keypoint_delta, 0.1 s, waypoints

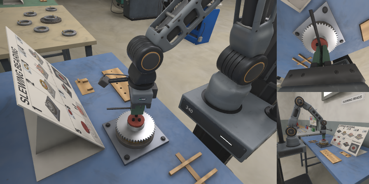R 26 371 366, -2 100 0, -13 0 99, 5. Base. Camera 482, 5 63 77, 100 -8 0

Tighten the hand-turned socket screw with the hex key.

R500502500497500504503500495 B501500500
